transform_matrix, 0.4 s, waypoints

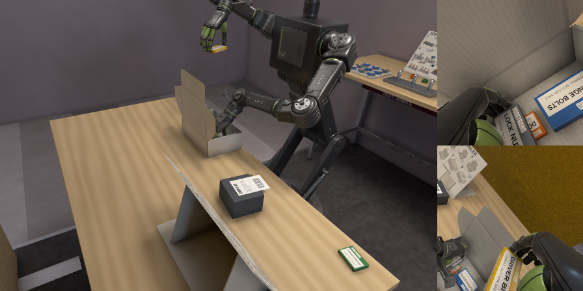R 407 -116 399, 1 1 -100, 93 36 1, 85, tips 15 -1 124, 21 98 125, 4 99 125, -13 93 121, -28 93 108. L 473 5 33, 0 -11 -99, -100 0 0, 83, tips 15 2 125, 21 -96 126, 4 -96 125, -13 -96 122, -28 -92 108. Base. Camera 1049 1003 729, -43 -73 -53, -87 50 3
right matrix: -0.358 0.934 0.008 0.407 0.934 0.358 0.012 -0.116 0.008 0.011 -1.000 0.399; gripper: 0.085; thumb: 0.015 -0.001 0.124; index: 0.021 0.098 0.125; middle: 0.004 0.099 0.125; ring: -0.013 0.093 0.121; little: -0.028 0.093 0.108
left matrix: 0.001 -1.000 -0.003 0.473 -0.993 -0.001 -0.114 0.005 0.114 0.003 -0.993 0.033; gripper: 0.083; thumb: 0.015 0.002 0.125; index: 0.021 -0.096 0.126; middle: 0.004 -0.096 0.125; ring: -0.013 -0.096 0.122; little: -0.028 -0.092 0.108
base: 0.000 0.000 0.000

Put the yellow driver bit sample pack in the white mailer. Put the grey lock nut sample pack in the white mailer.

right matrix: -0.358 0.934 0.011 0.407 0.934 0.358 0.006 -0.116 0.002 0.013 -1.000 0.399; gripper: 0.071; thumb: 0.015 0.020 0.124; index: 0.020 0.084 0.126; middle: 0.004 0.090 0.126; little: -0.027 0.094 0.107
left matrix: 0.002 -1.000 -0.004 0.474 -0.993 -0.001 -0.115 0.005 0.115 0.004 -0.993 0.032; gripper: 0.096; thumb: 0.015 0.009 0.124; index: 0.021 -0.102 0.125; middle: 0.004 -0.104 0.125; ring: -0.013 -0.104 0.122; little: -0.027 -0.102 0.103
